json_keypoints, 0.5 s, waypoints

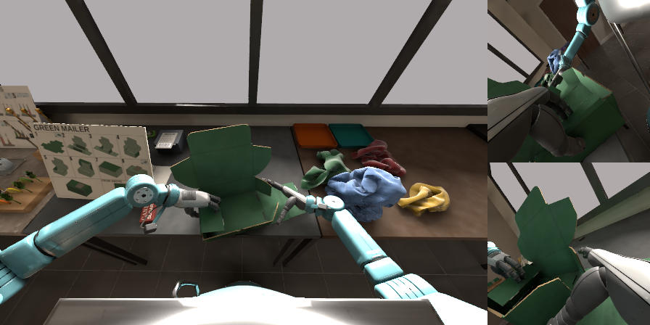R 407 -93 885, -33 91 -26, 94 35 5, 96, tips 17 -29 116, 27 144 96, 4 153 102. L 359 129 918, 4 -14 -99, -26 95 -14, 48, tips 15 -15 124, 21 -78 125, 4 -78 125. Base. Head 0 49. Camera 118 0 1453, 66 0 -75, 0 -100 0
{"right": {"points": [445.8, -201.8, 916.4, 352.4, -112.9, 882.3, 461.0, -72.5, 887.8], "thumb": [17.3, -28.8, 115.6], "index": [27.0, 143.7, 96.3], "middle": [4.0, 153.0, 101.9]}, "left": {"points": [353.9, 145.7, 1036.3, 350.3, 161.5, 912.6, 368.0, 96.7, 922.4], "thumb": [14.9, -15.3, 124.0], "index": [21.1, -78.0, 124.9], "middle": [3.7, -78.3, 125.2]}, "base": [0.0, 0.0, 0.000], "head": [0.002, 0.850]}

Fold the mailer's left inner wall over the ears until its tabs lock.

{"right": {"points": [444.3, -197.6, 911.6, 350.8, -107.7, 880.9, 459.5, -67.5, 887.0], "thumb": [17.4, -31.2, 114.5], "index": [27.2, 144.3, 95.7], "middle": [4.0, 153.1, 101.8]}, "left": {"points": [354.6, 145.9, 1034.6, 350.9, 160.8, 911.2, 367.8, 98.6, 920.4], "thumb": [15.0, -17.3, 124.0], "index": [21.0, -77.4, 124.9], "middle": [3.5, -76.4, 125.2]}, "base": [-0.1, 0.0, 0.000], "head": [0.004, 0.849]}
